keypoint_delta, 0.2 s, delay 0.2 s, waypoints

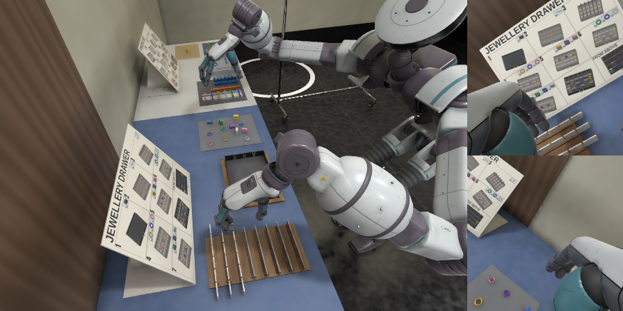R -72 508 1015, 0 100 0, -96 0 -28, 119, tips 21 -14 152, 30 130 154, 6 130 155. L -4 601 407, 1 100 1, 98 -1 20, 58, tips 22 -18 153, 30 -97 155, 6 -97 155. Base. Camera 742, -4 68 73, 100 5 0

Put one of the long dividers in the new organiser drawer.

R500500500500500500500501500t500500500i500500500 L457529473479501492514499501t500491500i500511500m500511500 B500500500
